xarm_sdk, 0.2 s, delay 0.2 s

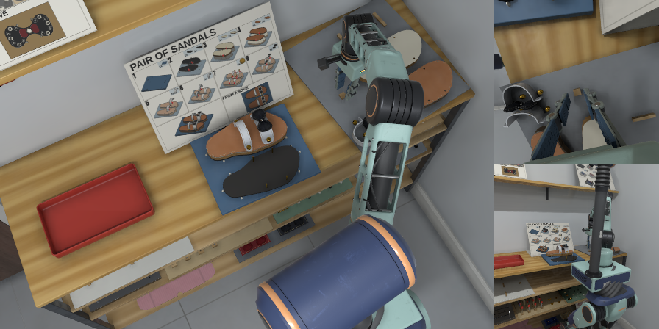R 523 -277 56, 0 0 -100, 99 12 0, 33. Base. Camera -124 277 1428, 38 -13 -92, -44 -90 -5
arm.set_servo_cartesian([522.8, -276.6, 56.1, -179.9, 0.1, 96.6])
arm.set_gripper_position(206)
base.move(0.0, 0.0, 0.0)

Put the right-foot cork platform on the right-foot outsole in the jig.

arm.set_servo_cartesian([523.7, -277.7, 46.1, -180.1, 0.0, 96.6])
base.move(0.0, -0.1, 0.0)
